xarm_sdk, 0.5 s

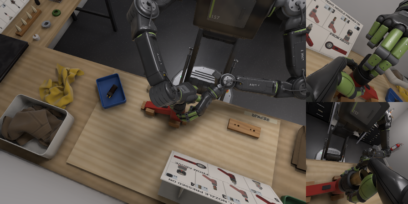R 492 -68 209, 0 0 -100, -84 54 0, 77, tips 15 1 124, 24 93 125, 7 92 125, -10 41 64, -21 39 59. L 491 -68 127, 28 -90 -34, -96 -29 0, 53, tips 15 -14 124, 24 -80 126, 6 -82 125, -10 -43 56, -22 -42 51. Camera 857 -14 962, -38 -19 -91, -36 93 -4
right.set_servo_cartesian([492.0, -68.1, 209.0, 180.0, 0.0, -122.4])
right.set_gripper_position(680)
right.move_thumb(14.8, 0.8, 124.0)
right.move_index(23.8, 92.8, 125.4)
right.move_middle(6.6, 92.5, 125.4)
right.move_ring(-9.7, 40.7, 64.5)
right.move_little(-21.3, 39.1, 58.8)
left.set_servo_cartesian([491.0, -67.8, 127.4, 179.3, -70.0, -72.2])
left.set_gripper_position(466)
left.move_thumb(15.2, -13.6, 124.1)
left.move_index(23.9, -80.2, 125.9)
left.move_middle(6.2, -82.2, 124.8)
left.move_ring(-9.8, -43.1, 55.7)
left.move_little(-21.9, -41.5, 50.8)

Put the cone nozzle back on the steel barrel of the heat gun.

right.set_servo_cartesian([489.6, -75.0, 287.6, 180.0, 0.1, -120.9])
right.set_gripper_position(682)
right.move_thumb(14.8, 0.5, 124.1)
right.move_index(23.8, 93.2, 125.1)
right.move_middle(6.5, 92.7, 125.4)
right.move_ring(-9.8, 40.7, 65.9)
right.move_little(-21.4, 38.9, 59.8)
left.set_servo_cartesian([490.7, -67.9, 127.4, 179.8, -70.1, -72.6])
left.set_gripper_position(336)
left.move_thumb(14.4, -34.4, 120.3)
left.move_index(22.8, -69.9, 124.6)
left.move_middle(5.9, -71.4, 122.5)
left.move_ring(-9.9, -43.3, 55.5)
left.move_little(-21.4, -41.1, 51.6)
